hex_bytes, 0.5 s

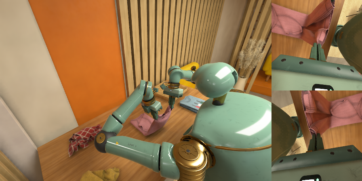R 193 499 643, -11 96 -27, -66 13 74, 3. L 82 500 552, 28 96 7, 65 -13 -74, 2. Base. Camera 1477, -3 50 87, 100 6 0

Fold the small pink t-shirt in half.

803B2C8819337FC84BFFF7BB4D186C6CF8037A0FFF800800800
